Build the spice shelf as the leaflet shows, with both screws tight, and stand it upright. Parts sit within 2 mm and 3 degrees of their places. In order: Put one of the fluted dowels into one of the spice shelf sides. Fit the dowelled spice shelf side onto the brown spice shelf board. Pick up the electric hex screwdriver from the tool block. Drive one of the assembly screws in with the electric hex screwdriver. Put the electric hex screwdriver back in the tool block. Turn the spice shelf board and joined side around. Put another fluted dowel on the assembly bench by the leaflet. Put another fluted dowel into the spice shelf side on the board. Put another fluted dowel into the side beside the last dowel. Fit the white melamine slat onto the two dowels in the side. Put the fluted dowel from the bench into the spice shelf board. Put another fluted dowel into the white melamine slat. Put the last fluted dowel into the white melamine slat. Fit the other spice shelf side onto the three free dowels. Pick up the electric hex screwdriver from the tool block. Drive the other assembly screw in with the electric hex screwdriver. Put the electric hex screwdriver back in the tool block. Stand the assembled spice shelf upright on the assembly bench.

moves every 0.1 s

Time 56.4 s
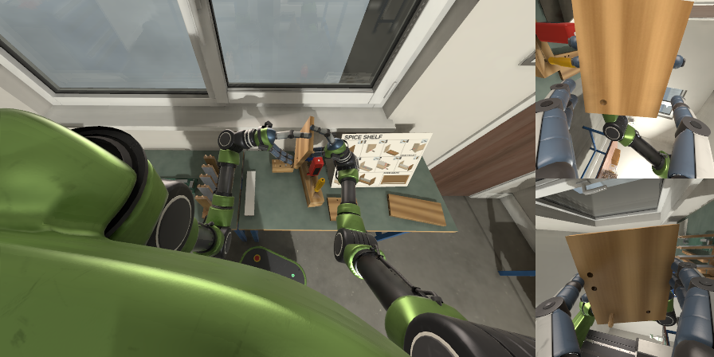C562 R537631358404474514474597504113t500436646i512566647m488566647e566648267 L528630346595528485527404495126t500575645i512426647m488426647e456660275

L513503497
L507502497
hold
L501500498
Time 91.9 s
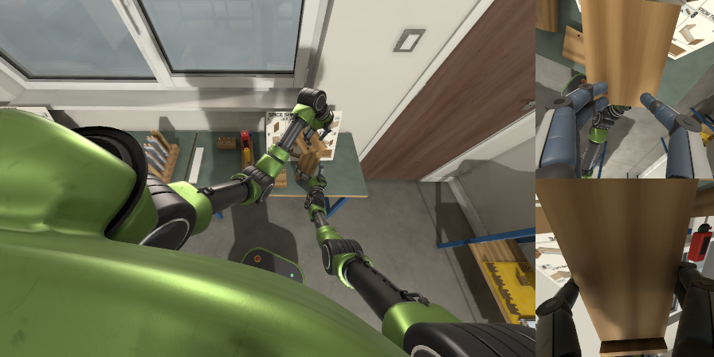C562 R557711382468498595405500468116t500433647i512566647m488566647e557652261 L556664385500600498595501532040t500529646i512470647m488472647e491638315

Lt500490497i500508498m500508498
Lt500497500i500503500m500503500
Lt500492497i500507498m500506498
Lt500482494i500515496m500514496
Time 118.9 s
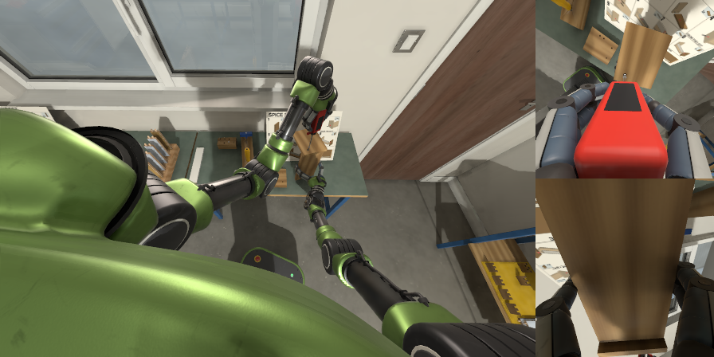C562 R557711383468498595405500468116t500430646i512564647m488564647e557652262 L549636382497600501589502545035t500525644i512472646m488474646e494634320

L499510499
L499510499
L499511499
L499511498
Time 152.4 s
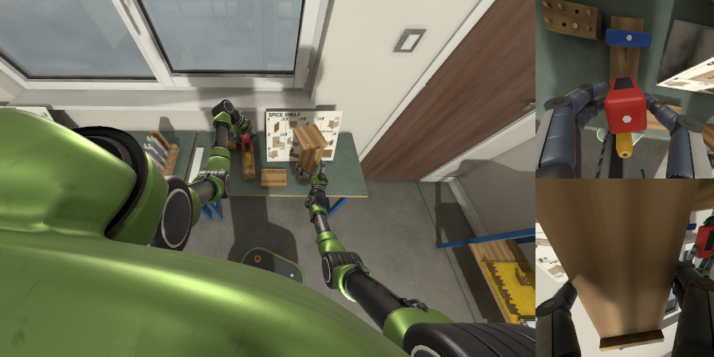C562 R557704381468499595405499468116t500431646i512564647m488564647e557655252 L472693412500600510600499508040t500529644i512470646m488474646e455644319

R499468497504506507500 L500439498t500514501i500488500m500482500
R500472498507512513500 L498444499501499500500t500516501i500486501m500478500
R501477497509517519500 L492449498504497502500t500511500i500489500m500486500
R501478496511521523500 L482453496508494505500m500495500
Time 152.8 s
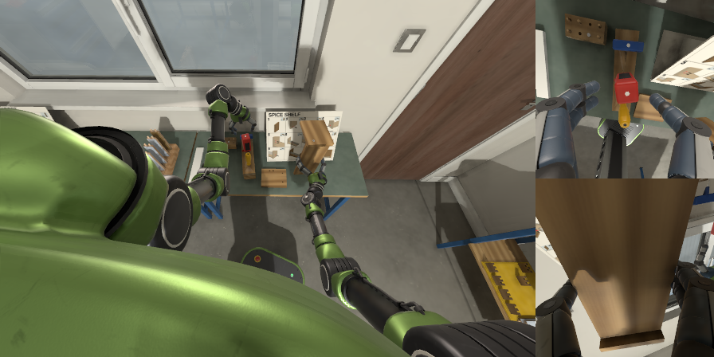C562 R557696381482489598403487480116t500431646i512564647m488564647e555656247 L470676413499599512600500509071t500544646i512457647m488455647e454643320

R501478495511524525500 L469451493513491509500
R501478495511525527500 L457445491518487512500m500501500
R500478495510525528500 L448438490522485514500
R500478495509524528500 L443434490524483516500
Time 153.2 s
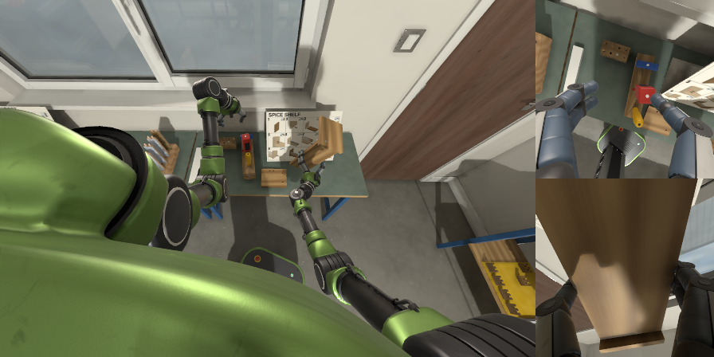C562 R558689380514476596409460503116t500431646i512564647m488564647e551655250 L457658411484594530597509524072t500545645i512456647m488456647e453646316

R499477496508524529500 L442433491525482516500
R500477497507523530500 L443433491525482517500
R500475497506522531500 L450441492522484515500
R501475497505521531500 L460452492518488512500
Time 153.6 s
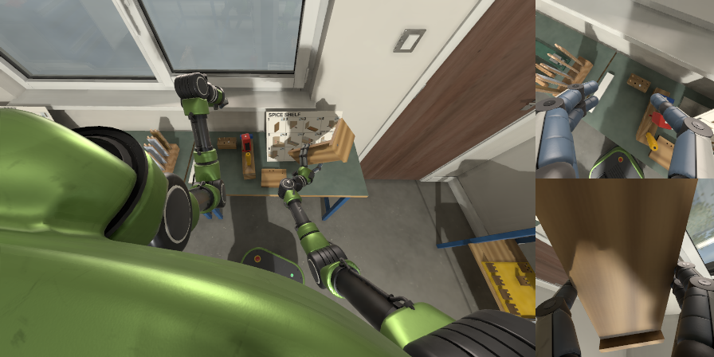C562 R559682379545479587430431520116t500431646i512564647m488564648e546654255 L439638410463579548589515544072t500545645i512456647m488456647e451649311

R501473497505520532500 L473467494512492509500
R501473497504519533500 L485481495507495505500
R501473497504517533500 L494491497
R502472497504515534500
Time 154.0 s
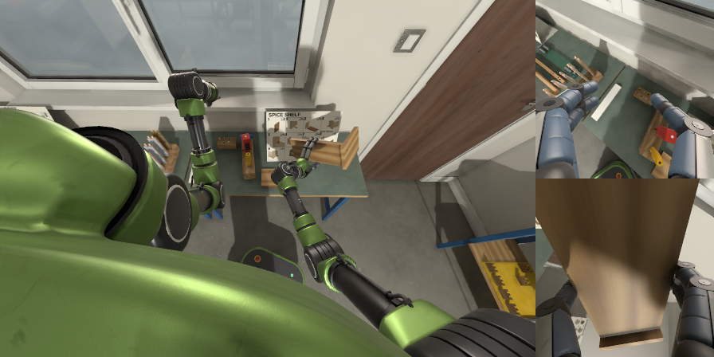C562 R560675378567496574465410527116t500431646i512564647m488564648e544652259 L433632409456573552585516550072t500545645i512456647m488456647e450649310

R503473497503513535500
R503472496503511536500
R504471496503509536500
R504471495504507536500m500462501
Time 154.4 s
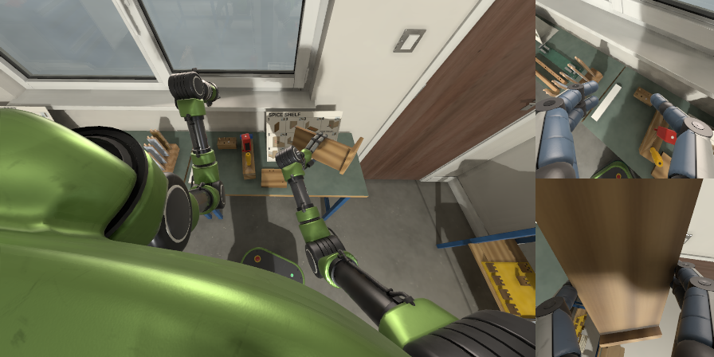C562 R561667377572522566507403525116t500431646i512564647m488564648e545651261 L433632409455573552585516550072t500545645i512456647m488456647e450649310

R505470495504505536500
R506471495505503537500
R506471495505500537500
R506472495506498537500
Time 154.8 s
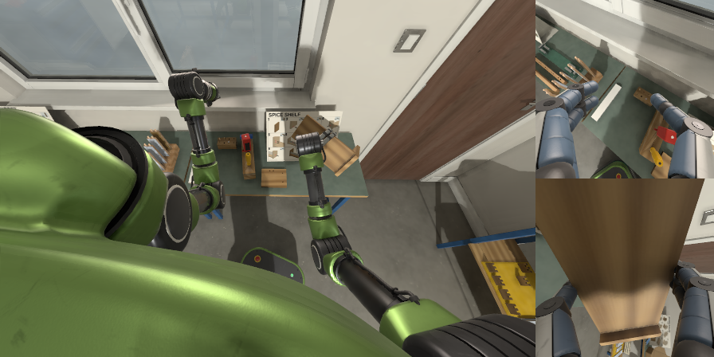C562 R562659376559546566546414519116t500431646i512564647m488564648e549650263 L433632409455573552585516550072t500545645i512456647m488456647e450649310

R506472494507496536500
R507472494508494536500
R508473493509492535500
R508474493511490535500
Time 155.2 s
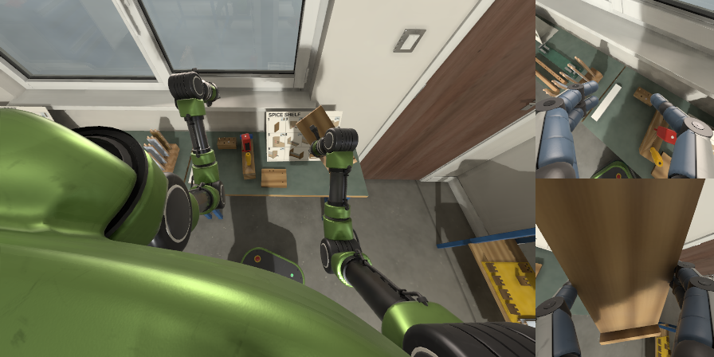C562 R563652374533559573576437517116t500431646i512564647m488564648e556651262 L433632409455573552585516550072t500545645i512456647m488456647e450649310

R508474493512488534500
R508475493514487533500
R508475493515485532500
R508476494516484531500
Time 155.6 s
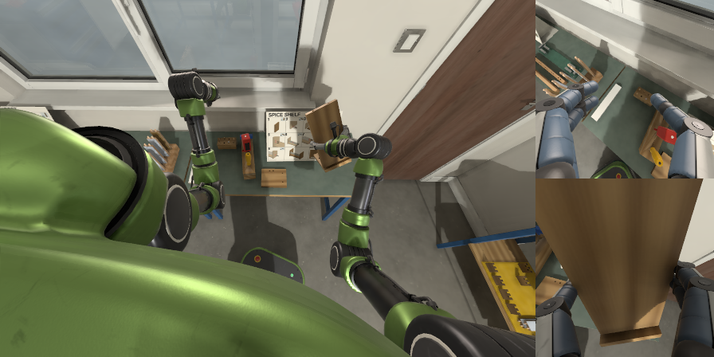C562 R564644373500554584591466522116t500431646i512564647m488564648e563653258 L433632409455573552585516550072t500545645i512456647m488456647e450649310

R508477495518483529500
R507478495519483528500
R507479495520482528500
R507478495522482527500
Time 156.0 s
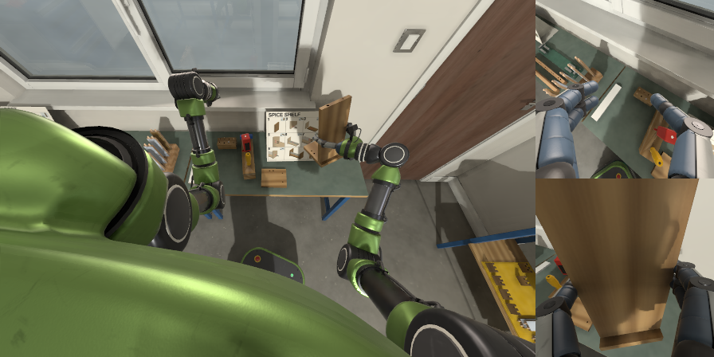C562 R565637372469531590593489536116t500432646i512564647m488564647e569653255 L433632409455573552585516550072t500545645i512456647m488456647e450649310

R507479495521483524500
R506481495520485521500
R505486496515489515500
R503491497510493509500
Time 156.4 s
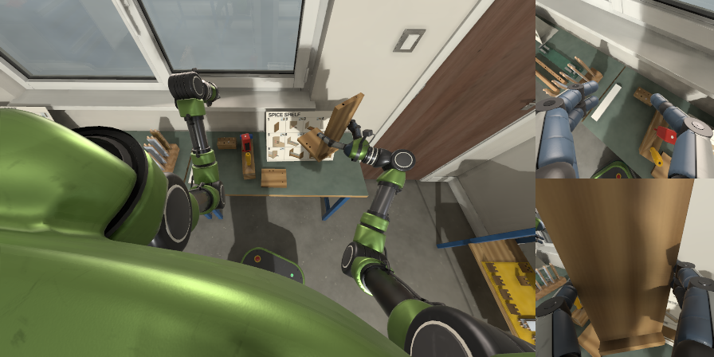C562 R566632371451505587587500549116t500432646i512564647m488564647e572652256 L433632409455573552585516550072t500545645i512456647m488456647e450649310

hold
hold
hold
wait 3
R500498497
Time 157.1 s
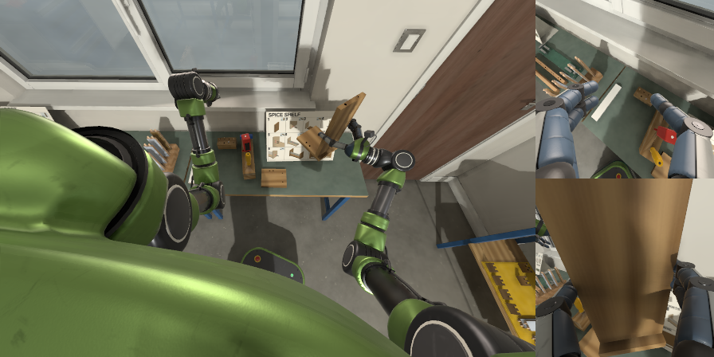C562 R566631371449501586586500551116t500432646i512564647m488564647e573652256 L433632409455573552585516550072t500545645i512456647m488456647e450649310

R500497497
L499499499
hold
hold
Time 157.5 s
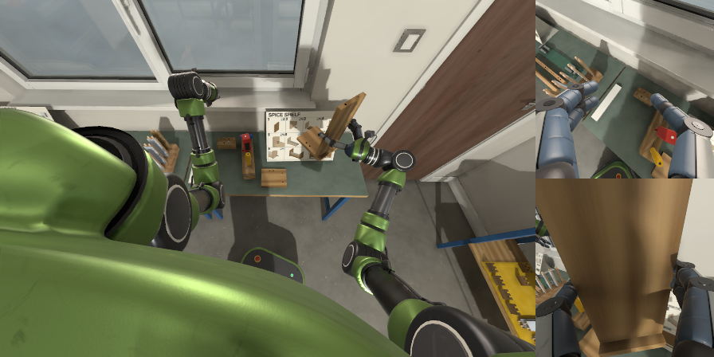C562 R566631371449502586586501551116t500432646i512564647m488564647e573652256 L433632409455573552585516550072t500545645i512456647m488456647e450649310

R500498498
L500498498
hold
R500499498 L500499498
R500502498e500503501 L500503498e501503500
R500508498e501508501 L500509498e501509500
